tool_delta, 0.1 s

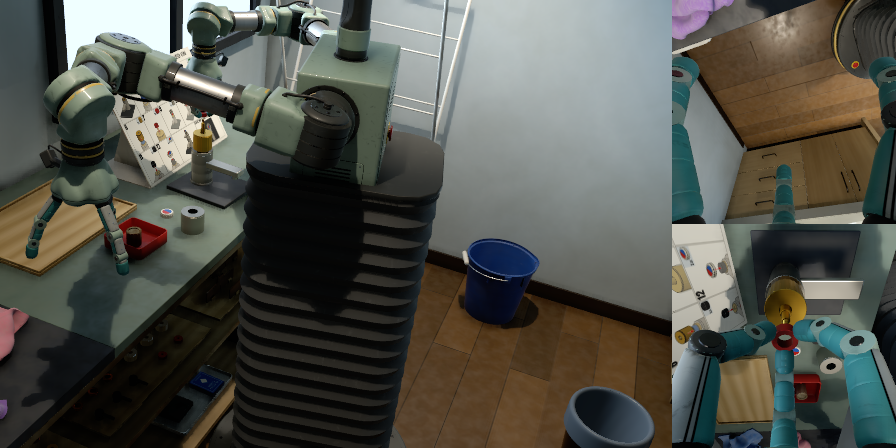R -269 764 1855, 0 100 0, 55 0 -83, 18, tips 0 -16 146, 16 9 146, -14 9 146. L -313 648 988, 0 100 0, 15 0 99, 142, tips 0 82 147, 71 -41 147, -71 -41 147. Base. Camera 1786, 6 50 87, 99 -11 0

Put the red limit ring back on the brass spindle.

R501501508500500500485t500509496i488494494m512492494 L500500500500500500500
